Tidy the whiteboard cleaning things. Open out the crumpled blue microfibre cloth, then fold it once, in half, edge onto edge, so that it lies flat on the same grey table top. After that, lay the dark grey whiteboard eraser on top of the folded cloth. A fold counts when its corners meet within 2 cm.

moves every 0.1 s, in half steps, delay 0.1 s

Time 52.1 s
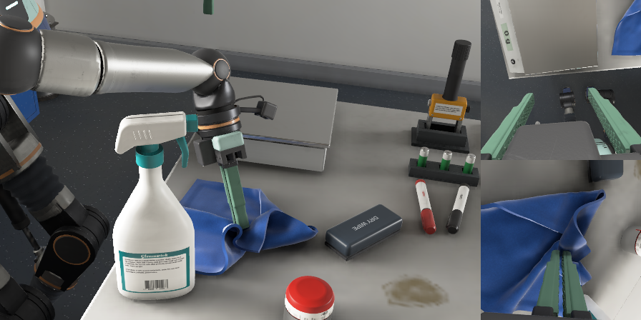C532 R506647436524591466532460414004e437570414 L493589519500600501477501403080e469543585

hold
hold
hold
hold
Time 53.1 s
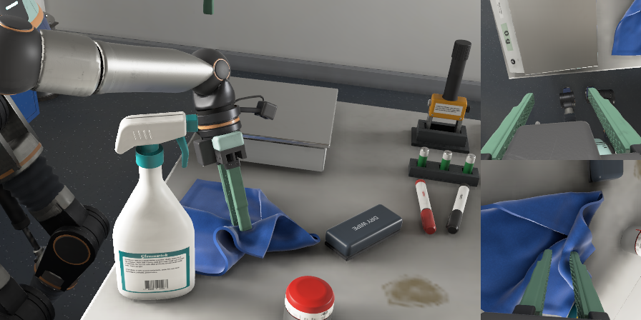C532 R506647436524591466532460414026e437570414 L493589519500600501477501403080e469543585

R494448508e503468489
R491432513502500500540
R490418517506502499540
R488410519511504495540
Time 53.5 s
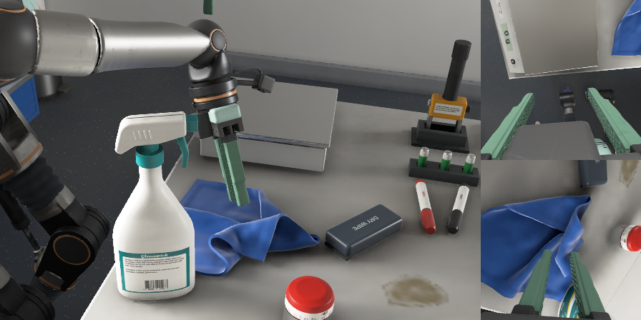C532 R504635438524591467532460414032e437564412 L493589520500600501477501403080e469543585

R487404522520506489540
R485400524528508487535
R484396527532508486500
R484394527532508486500
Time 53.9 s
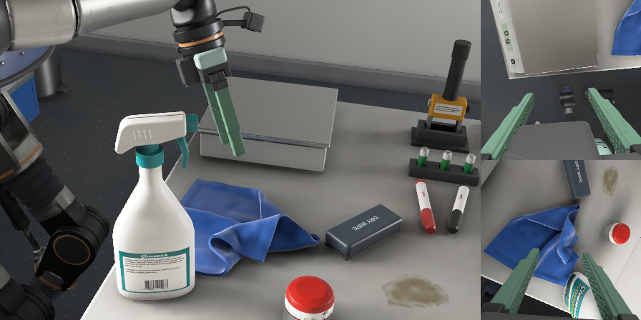C532 R502616442530593478526470408063e434556404 L493589519500600501477501403080e469543585

R485404524528508487500
R489414521526508487500
R492438517519506493500
R494462510512504497500
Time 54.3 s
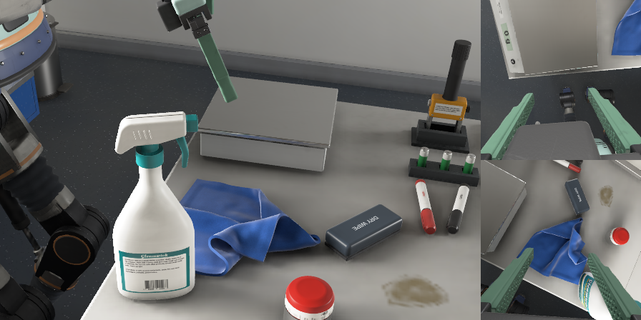C532 R498593448540592498517490402080e428550397 L493589520500600501477501403080e469543585

R497484505
hold
R500500500
hold
R500502502500500500460
R499512504500500502460
